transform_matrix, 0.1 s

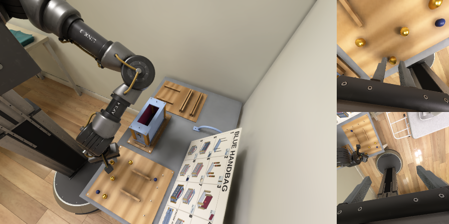R 336 -154 516, 0 0 -100, 0 -100 0, 110. L 351 110 29, 0 -1 -100, -62 -78 0, 29. Camera 676 56 735, -29 50 -82, 85 53 2
right matrix: 1.000 -0.001 0.000 0.336 -0.001 -1.000 0.000 -0.154 0.000 0.000 -1.000 0.516; gripper: 0.110
left matrix: 0.783 -0.621 0.000 0.351 -0.621 -0.783 -0.006 0.110 0.004 0.004 -1.000 0.029; gripper: 0.029

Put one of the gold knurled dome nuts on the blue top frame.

right matrix: 1.000 -0.002 0.000 0.336 -0.002 -1.000 0.000 -0.154 0.000 0.000 -1.000 0.516
left matrix: 0.783 -0.622 0.002 0.351 -0.622 -0.783 -0.007 0.110 0.006 0.004 -1.000 0.016
